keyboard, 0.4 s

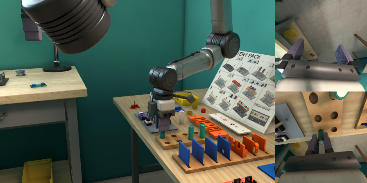R 81 378 919, 0 100 0, 30 0 -95, 18. L -229 45 714, 0 100 0, -23 0 -97, 94. Base. Camera 439, 0 26 96, 100 1 0

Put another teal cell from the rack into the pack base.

R> r10 x10
